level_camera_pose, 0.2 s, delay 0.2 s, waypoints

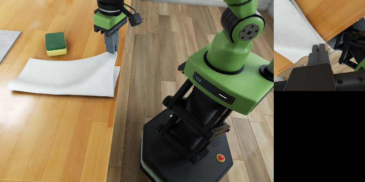R -50 416 550, 0 100 0, 50 0 86, 4. Camera 1410, 5 74 67, 100 -7 0
R488604388500600500550500586004

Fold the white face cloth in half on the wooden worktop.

R488604388500600500550500586005
